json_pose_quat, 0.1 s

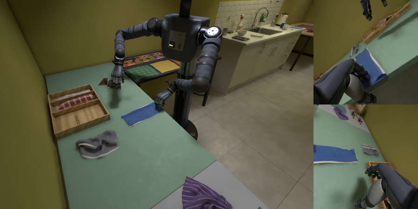R 445 -243 152, 0 0 -100, 85 52 0, 80, tips 15 -1 124, 21 94 125, 4 94 125, -13 95 121, -27 94 107. L 326 15 13, 29 -10 -95, -90 31 -30, 43, tips 15 2 124, 21 -56 125, 4 -56 125, -12 -56 122, -28 -70 109. Base. Camera 1059 566 732, -63 -48 -61, -62 78 2
{"right": {"position": [0.445, -0.243, 0.152], "rotation": [0.001, -0.490, -0.872, 0.000], "gripper": 0.080, "thumb": [0.015, -0.001, 0.124], "index": [0.021, 0.094, 0.125], "middle": [0.004, 0.094, 0.125], "ring": [-0.013, 0.095, 0.121], "little": [-0.027, 0.094, 0.107]}, "left": {"position": [0.326, 0.015, 0.013], "rotation": [0.090, -0.574, 0.804, -0.124], "gripper": 0.043, "thumb": [0.015, 0.002, 0.124], "index": [0.021, -0.056, 0.125], "middle": [0.004, -0.056, 0.125], "ring": [-0.012, -0.056, 0.122], "little": [-0.028, -0.070, 0.109]}, "base": [0.000, 0.000, 0.000]}

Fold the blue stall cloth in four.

{"right": {"little": [-0.028, 0.096, 0.107]}, "left": {"position": [0.323, 0.016, 0.010], "rotation": [0.118, -0.569, 0.797, -0.163], "little": [-0.027, -0.071, 0.109]}}
